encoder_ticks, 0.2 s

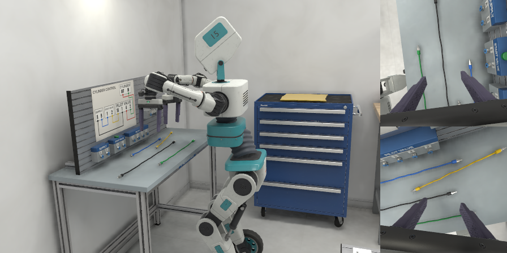R joints 101 34 -85 111 -81 95 -75, 410 -102 148, 7 3 -100, -45 -89 -6, 87. L joints 120 33 -109 103 -70 92 -28, 433 176 161, 0 17 -99, 100 -5 0, 92. Torso joints 289. Base. Camera -382 1988 621, 30 -93 -22, -95 -30 -4
3195,2433,1083,3313,1126,3124,1196,87,3413,2423,812,3221,1246,3097,1729,92,289,0,0,2048

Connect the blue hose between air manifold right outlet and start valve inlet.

3185,2456,1069,3322,1090,3105,1275,78,3390,2414,803,3196,1227,3083,1715,83,289,0,0,2048
